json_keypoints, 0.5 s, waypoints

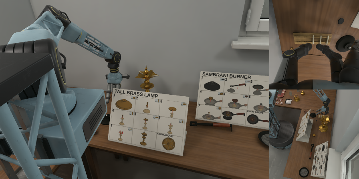R 827 101 87, -6 -1 -100, -100 -3 6, 12, tips 0 -19 176, 30 125 157, 0 16 178, -30 125 157. Camera -279 -336 805, 83 23 -50, 22 -97 -7
{"arm": {"points": [834.1, 101.6, 206.8, 843.0, 101.4, 86.1, 811.0, 100.5, 87.9], "thumb": [0.0, -18.8, 176.1], "index": [30.3, 124.8, 156.9], "middle": [0.0, 16.5, 178.0], "ring": [-30.3, 124.8, 157.0]}}

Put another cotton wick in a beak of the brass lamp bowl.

{"arm": {"points": [833.0, 100.7, 152.6, 843.0, 100.9, 31.9, 810.5, 100.0, 33.6], "thumb": [0.0, -18.9, 176.0], "index": [30.3, 124.8, 157.0], "middle": [0.0, 17.0, 178.0], "ring": [-30.3, 124.8, 157.1]}}
